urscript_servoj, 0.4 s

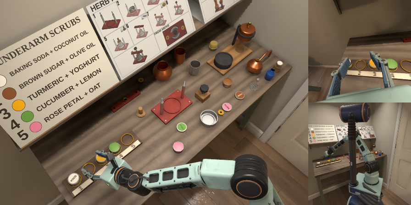R joints -54 41 38 94 -116 25 -76, 183 745 131, 25 80 -55, 95 -30 0, 77. Torso joints 255. Base. Camera -103 410 1174, 51 14 -85, 26 -97 0
servoj([-0.9446, 0.7226, 0.6624, 1.6475, -2.0295, 0.4343, -1.3289])
rq_move(113)
set_torso([0.255])
set_base([0.000, 0.000, 0.0000])

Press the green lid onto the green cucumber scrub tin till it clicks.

servoj([-0.7587, 0.6129, 0.6987, 1.8593, -2.1906, 0.4677, -1.1165])
